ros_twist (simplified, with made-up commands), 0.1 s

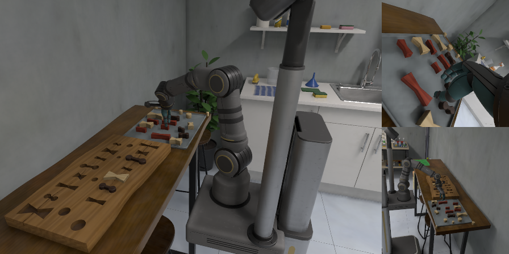R 403 -266 82, 0 0 -100, 21 -98 0, 33, tips 12 16 105, 20 62 105, 5 62 105. Base. Camera 1 746 580, 24 -87 -43, -96 -27 1

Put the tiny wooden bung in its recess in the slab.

twist: {linear: {x: -0.068, y: -0.224, z: 0.009}, angular: {x: -0.02, y: 0.00, z: 0.28}}
gripper: {position: 0.033}
thumb: {thumb_x: 0.000, thumb_y: 0.000, thumb_z: 0.000}
index: {index_x: 0.000, index_y: 0.000, index_z: 0.000}
middle: {middle_x: 0.000, middle_y: 0.000, middle_z: 0.000}
cmd_vel: {linear: {x: 0.000, y: 0.000}, angular: {z: 0.00}}
